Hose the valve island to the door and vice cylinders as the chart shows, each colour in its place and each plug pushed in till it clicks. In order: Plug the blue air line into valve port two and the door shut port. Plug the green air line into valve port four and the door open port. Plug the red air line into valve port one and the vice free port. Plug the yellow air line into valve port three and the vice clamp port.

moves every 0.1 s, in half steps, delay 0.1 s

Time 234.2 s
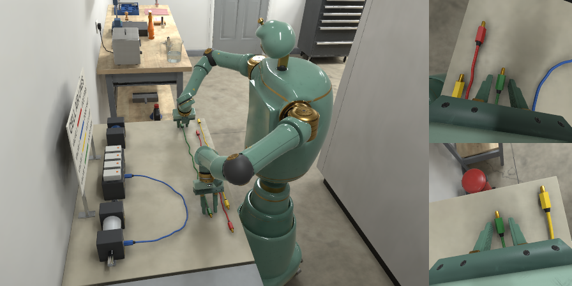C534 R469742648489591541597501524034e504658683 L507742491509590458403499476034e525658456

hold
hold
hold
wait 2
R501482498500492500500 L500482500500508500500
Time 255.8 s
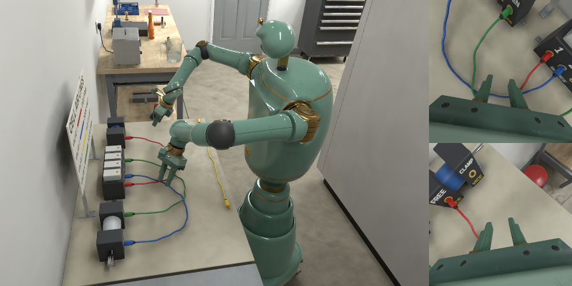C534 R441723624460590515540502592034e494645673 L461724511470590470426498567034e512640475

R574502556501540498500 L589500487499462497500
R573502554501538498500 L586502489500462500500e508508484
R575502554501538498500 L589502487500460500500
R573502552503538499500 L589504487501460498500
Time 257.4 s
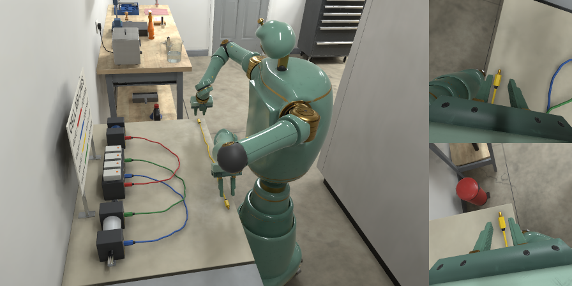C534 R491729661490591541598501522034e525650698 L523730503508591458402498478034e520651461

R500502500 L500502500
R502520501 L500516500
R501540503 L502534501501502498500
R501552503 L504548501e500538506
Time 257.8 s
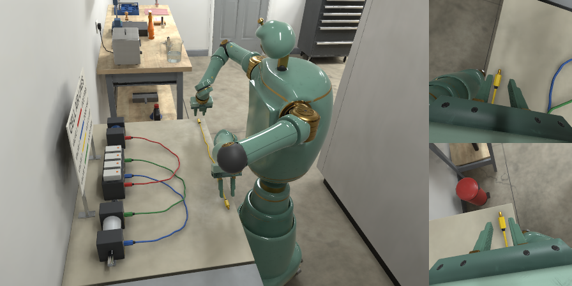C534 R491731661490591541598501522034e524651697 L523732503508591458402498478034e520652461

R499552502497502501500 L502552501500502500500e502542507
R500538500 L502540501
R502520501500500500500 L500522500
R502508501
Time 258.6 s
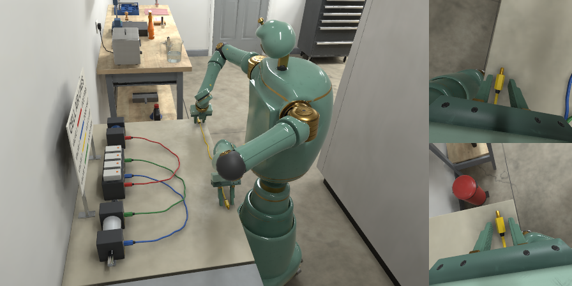C534 R491742661490591541598501521034e520653695 L524742503508590458402499479034e520660463

hold
hold
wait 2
R500484500500492500500 L497484501501508503500
R492466497501482498500 L491466503501516503500
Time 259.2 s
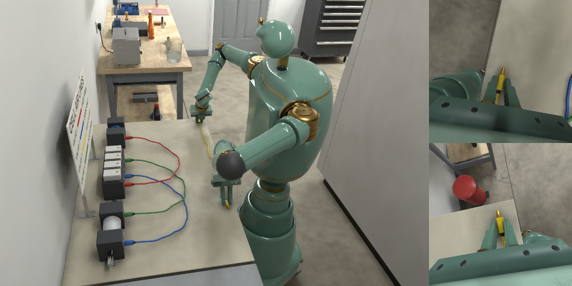C534 R491742661490591541598501522015e519653695 L524742503507590458402499480015e520660463

R472456491503472499500 L468456506503528505500
R449458483505466497500 L442458510504536506500
R428468476505462497500 L417466515506540506500
R415476472505460497500 L401474518506540508500
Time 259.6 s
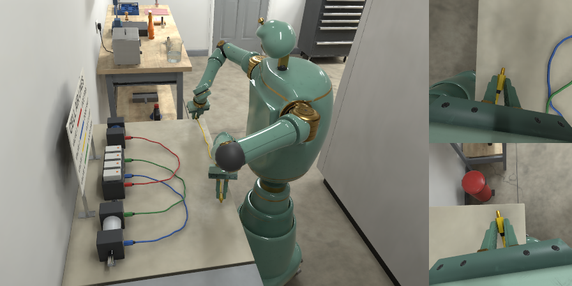C534 R484734659483590540591499542015e520651695 L515734504495592460400495501015e518652463

R411478470503460499500 L396478520506540508500
R415478470503460499500 L398482521506540508500
R413478469503460499500 L399482523505540510500
R409480470505460497500 L398482523505540510500
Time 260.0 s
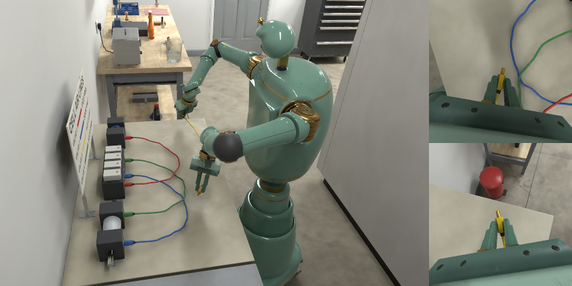C534 R466729653473589536575496566015e512649690 L493730509480592467405490529015e516645465

R405482468505460497500 L395482524506540508500
R406482466503460499500 L397480525506540508500
R416484468503460499500 L401484530506540508500
R423486470503460499500 L404488542506540508500
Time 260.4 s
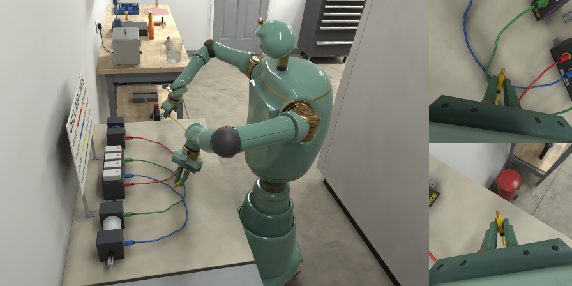C534 R446726646466589530553492584015e503646683 L471726514467592478418484554015e515642468

R435494468504460499500 L413494559506540508500
R442500464504460499500 L419498572507540511500
R448504461503460499500 L423500578507540511500
R446504459503460497500 L423504578506540508500
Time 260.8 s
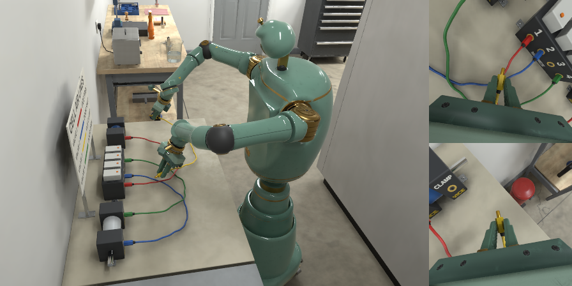C534 R433725639460589522527489596015e498646677 L453725527458590492437477574015e511644475

R446506461503460497500 L425504580506540508500
R445510463503460499500 L428508577506540508500
R448520468503460499500 L435520561508540509500
R451530475504462499500 L441532539508538509500
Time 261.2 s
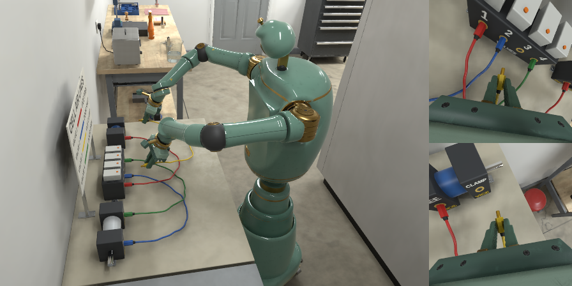C534 R421727631457589512498486599015e492647670 L437726543453588508462472588015e507650486

R455532483503472499500e478516463 L449534515506530506500
R461524489502484501500 L462526500503518505500
R477510494500492500500 L477516494
R492502499 L489508496
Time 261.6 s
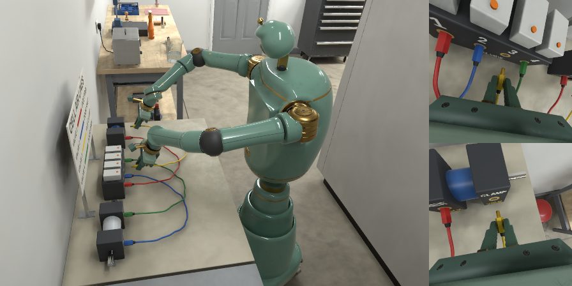C534 R412733628456589506480484597015e488651662 L427732546452586519480468593015e506659492

R498498499 L496502499
hold
hold
hold
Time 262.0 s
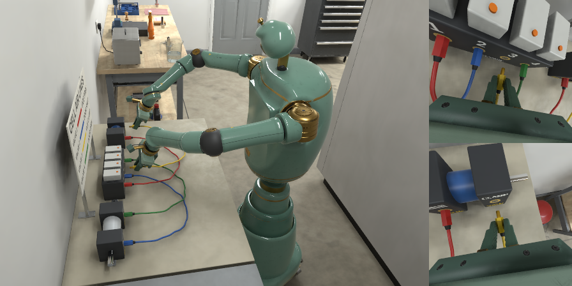C534 R411733628456590505480484597015e488652661 L425733546452586519480468593015e506660493

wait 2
R502498501 L503498499
R504498501
L503498499
hold
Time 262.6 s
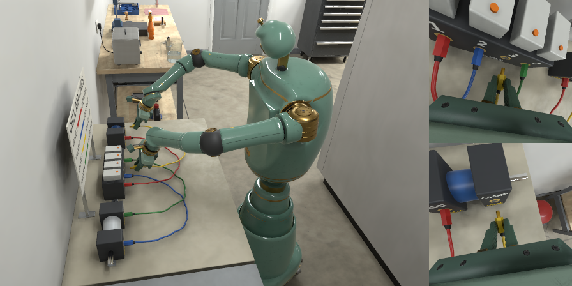C534 R412733628456590505480484597015e488651662 L426733545452586519480468593015e506660493

hold
hold
R491500497 L492498499
R481500494 L482500496
R479500493 L478500495
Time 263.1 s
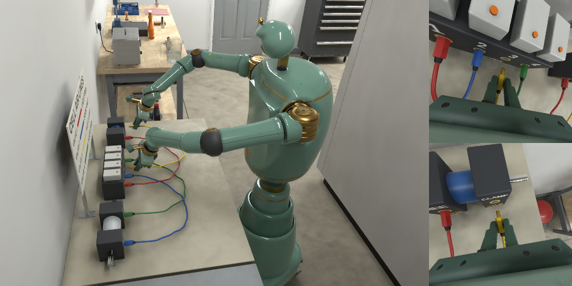C534 R410733627456590505480485597015e487652661 L425733545452586519480468593015e506660493

R481498494 L478500497
R485498495 L482498498
R486498497 L486498497500500500500
R489498496 L490498499
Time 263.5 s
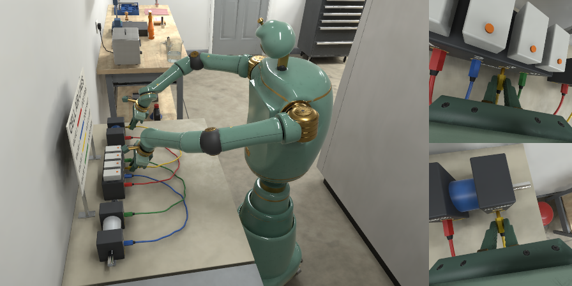C534 R406733626456590505480485597015e486653657 L420733544452586519480468593015e506662498

R491496497 L492498497
L494498498
hold
hold
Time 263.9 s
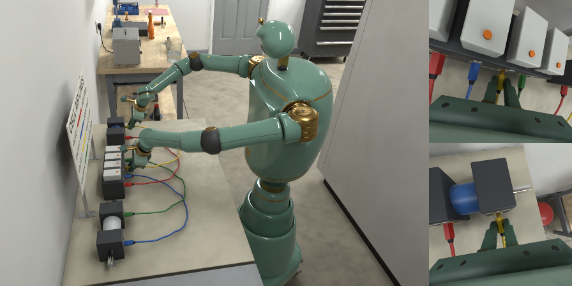C534 R405733626456590505480484597015e485654655 L419733544453586520480468593015e506663499

R489498496 L488498498
R480498496 L482498496
R478498495 L478500495
R479500493 L478500495
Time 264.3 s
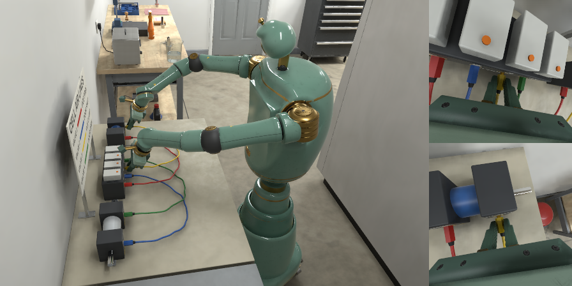C534 R404733626457590506480484597015e484654653 L418733544453586520480468593015e506664502

R475500494 L478500497
R478500495 L480500496
R480500496 L482500496
hold
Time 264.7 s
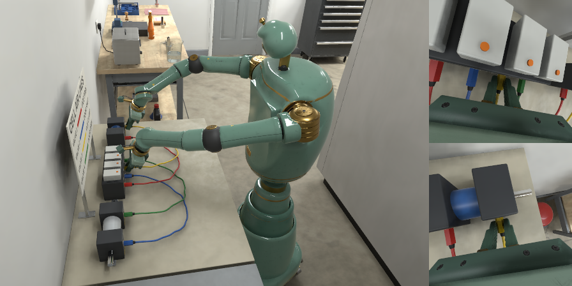C534 R403733626457590506480484597015e484655651 L417733544453586520480468593015e506665505

hold
R489500496 L490500499
R499500497 L498500499
R503500499 L502500501
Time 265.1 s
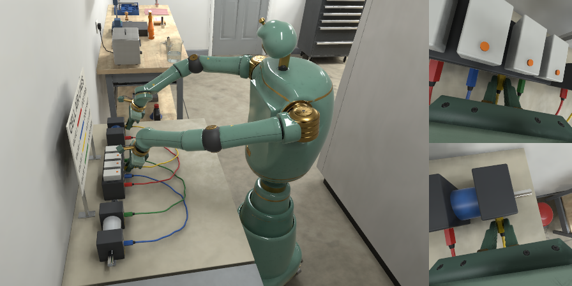C534 R403733626457590506480484597015e484655651 L417733544453586519480468593015e506665505

R504500499 L506500500
R504500499
hold
hold
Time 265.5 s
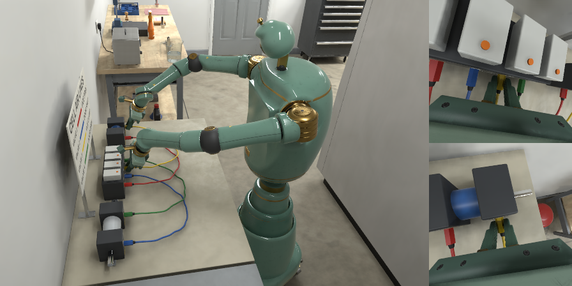C534 R403733626456590505480484597015e484654653 L417733544452585520481468593015e505664501

L502498501500500500500 B500500500
hold
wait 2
R505500497500500500519 L503498499500500500519
hold
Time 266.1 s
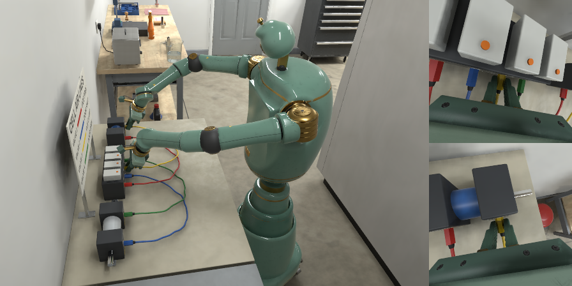C534 R403733626456589505480484597015e484654653 L417733544452586520480468593015e505664502

hold
hold
hold
hold
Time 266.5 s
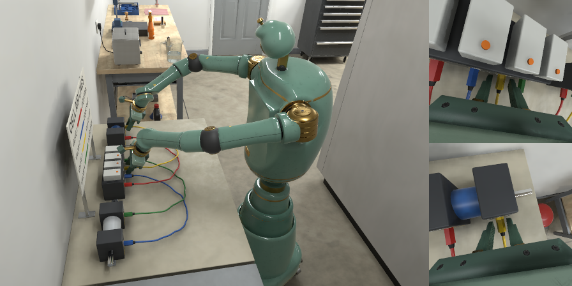C534 R403733625456589506480484597034e484654653 L417733544452586520480468593034e505664501

R504494501 L504494501
R509480503 L512482502
R520462504 L522462503
R537440508 L540438507
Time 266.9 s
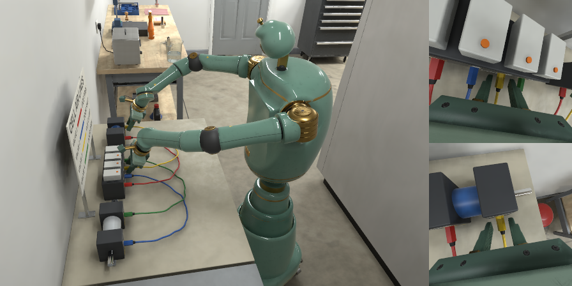C534 R404732625456589505480484597034e485653655 L418732544452586520480468593034e505662500

R554426509 L556424510
R568426512 L569424515
R575432515 L577430517
R577430517 L578430518
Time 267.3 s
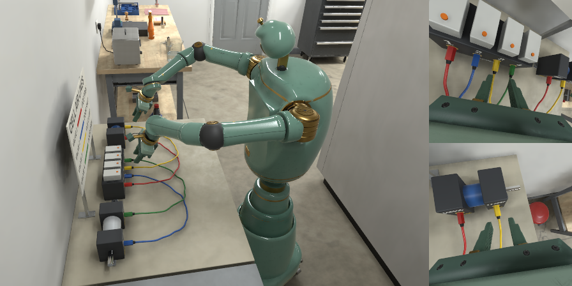C534 R414718627455589505480484597034e490643666 L428718546451585519481468593034e506649488

R571434515 L571436513
R559446511 L558448511
R542466508 L540466507
R520484504 L518484504
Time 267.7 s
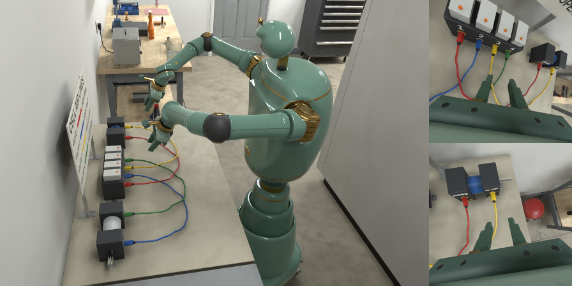C534 R428705630455589505480484597034e499636677 L442705549451585520481468593034e509638481

hold
R502500501
hold
hold
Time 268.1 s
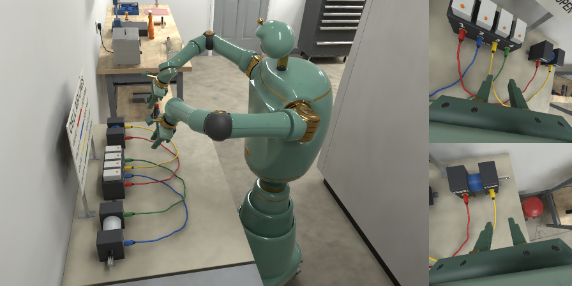C534 R430703631456589505480484597034e501635679 L444703549452585519480468593034e509636481

hold
hold
hold
hold
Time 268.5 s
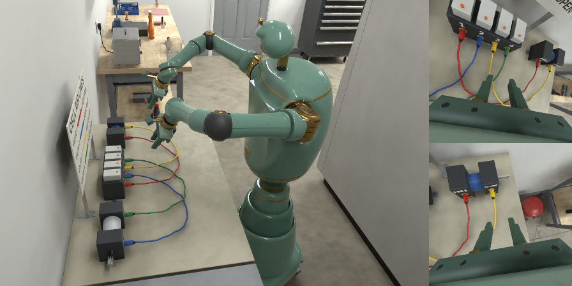C534 R430703631456590505480484597034e501635679 L444703549452586520480468593034e509636481

hold
hold
hold
hold
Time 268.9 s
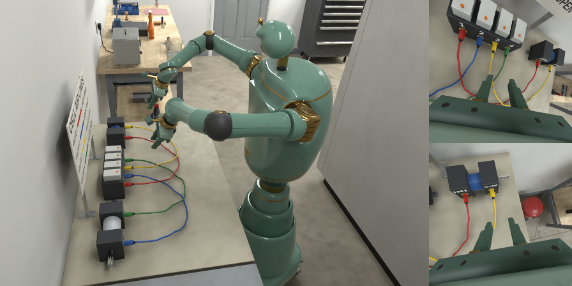C534 R430703631456590505480484597034e501635679 L444703549452586520480468593034e509636481

done
